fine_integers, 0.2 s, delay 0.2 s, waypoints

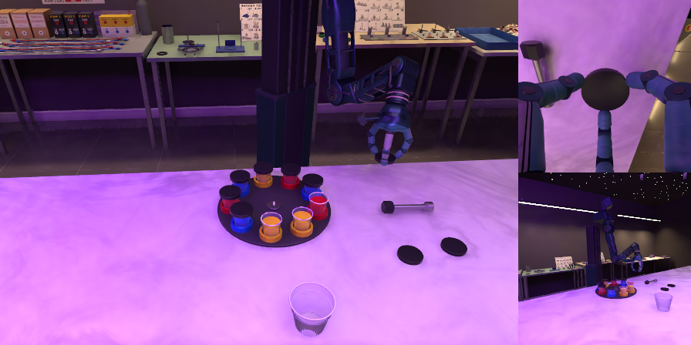R 402 -126 113, 1 0 -100, -42 91 0, 56, tips 0 -36 152, 32 19 152, -31 18 152. Base. Camera 855 -1058 671, -62 57 -54, 68 73 0
40211,-12603,11257,-6739,30614,51,5613,0,-3563,15221,3235,1867,15234,-3128,1806,15212,0,0,0

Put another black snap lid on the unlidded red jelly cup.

39584,-16617,11239,-4363,31101,-51,4192,0,-3438,15233,2895,1702,15158,-2855,1622,15131,62,0,1
